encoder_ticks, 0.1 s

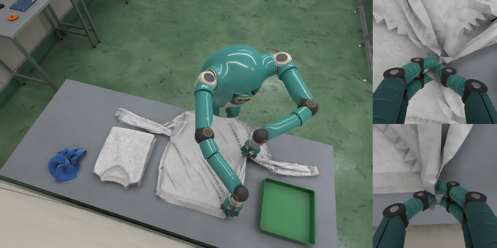R joints 108 51 -89 46 -88 73 145, 715 -328 50, 19 -14 -97, 57 82 0, 0, tips 0 -7 147, 12 7 148, -12 6 148. L joints 116 23 -80 83 -87 84 110, 465 -102 70, 3 -2 -100, 91 42 1, 0, tips 0 6 146, 12 -6 147, -12 -5 147. Torso joints 406. Base. Camera 746 -576 1218, -45 16 -88, 32 95 1
3273,2626,1035,2571,1045,2875,3698,0,0,-7,147,12,7,148,-12,6,148,3371,2313,1137,2992,1053,2999,3294,0,0,6,146,12,-6,147,-12,-5,147,406,0,0,2048

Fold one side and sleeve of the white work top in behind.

3279,2658,1031,2623,1033,2869,3722,0,0,4,142,12,-2,144,-12,-2,144,3390,2300,1149,2994,1065,3010,3313,0,0,-11,137,12,8,141,-12,8,141,406,0,0,2048
